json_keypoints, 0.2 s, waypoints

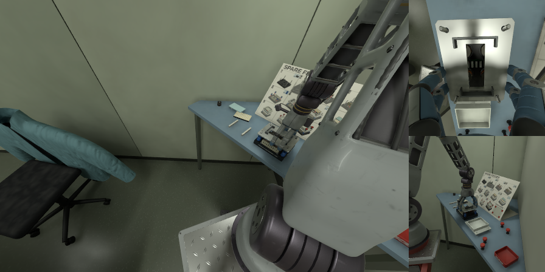R 594 -298 76, 1 1 -100, 41 -91 0, 108, tips 18 -62 147, 18 61 147, -18 61 147, -18 -62 147. Base. Camera 307 165 527, 66 -21 -73, -30 -95 0
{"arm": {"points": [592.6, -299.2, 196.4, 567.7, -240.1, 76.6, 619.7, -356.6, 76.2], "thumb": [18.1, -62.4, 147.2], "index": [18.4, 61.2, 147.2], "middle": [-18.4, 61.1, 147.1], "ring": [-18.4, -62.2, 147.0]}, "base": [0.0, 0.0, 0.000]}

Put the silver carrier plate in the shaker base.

{"arm": {"points": [594.5, -298.7, 181.4, 572.7, -246.2, 61.4, 619.1, -349.9, 61.4], "thumb": [18.3, -36.5, 148.3], "index": [18.4, 22.1, 146.1], "middle": [-18.4, 22.0, 146.1], "ring": [-18.4, -21.3, 146.1]}, "base": [-0.6, 0.2, 0.000]}
